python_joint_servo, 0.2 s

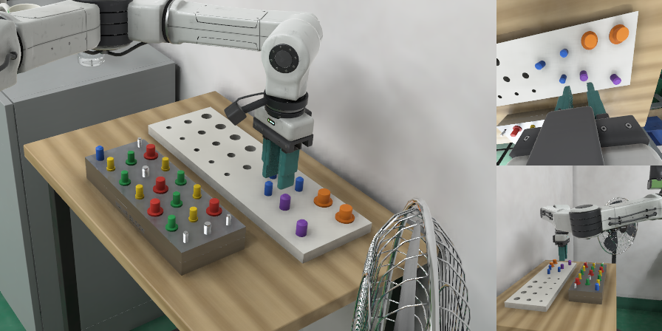R joints -37 79 86 93 -80 -94 -55, 806 -95 884, -1 0 -100, 0 -100 0, 30. Torso joints 356. Base. Camera 120 -882 1560, 52 66 -54, 80 -59 5
arm.servo_j([-0.649, 1.386, 1.508, 1.626, -1.395, -1.649, -0.965])
arm.gripper.move(0.030)
torso.move(0.356)
base.move(0.000, 0.000, 0.000)

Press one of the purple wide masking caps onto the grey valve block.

arm.servo_j([-0.620, 1.348, 1.530, 1.580, -1.351, -1.614, -0.950])
